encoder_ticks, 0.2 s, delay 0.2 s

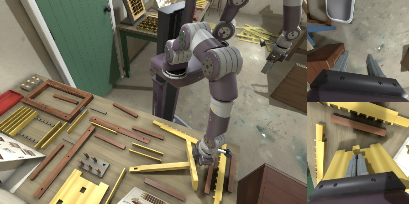R joints 23 43 36 85 -11 18 117, 402 -348 104, -4 -5 -100, 78 -63 0, 7. L joints 28 5 37 109 0 29 -28, 333 332 274, 0 0 -100, 1 100 0, 54. Torso joints 839. Base. Camera 471 -698 845, -49 44 -75, 65 76 2
2309,2534,2455,3017,1918,2247,3380,7,2364,2099,2469,3289,2050,2380,1726,54,839,0,0,2048

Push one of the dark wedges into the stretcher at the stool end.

2311,2546,2455,3013,1938,2235,3360,0,2363,2099,2468,3289,2049,2381,1728,54,839,0,0,2048
